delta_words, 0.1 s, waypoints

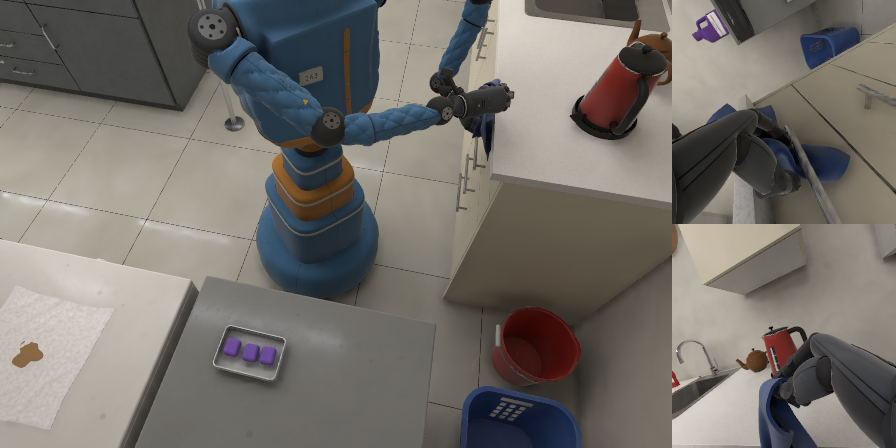R 442 823 945, 50 41 76, 86 -34 -39, 0, tips 17 37 125, 24 51 125, 6 52 125, -13 48 121. L 503 1058 1039, 95 20 -22, 22 0 98, 41, tips 17 -18 124, 26 -76 125, 6 -76 124, -16 -82 119. Camera 1888, -1 85 53, 100 1 0

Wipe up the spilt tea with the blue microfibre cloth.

R left 1 open 1t503525491i499488495m500493496r500500500 L right 1 up 1 near 1 tipleft 1 close 8t500492499i500501500m500502500r501509502
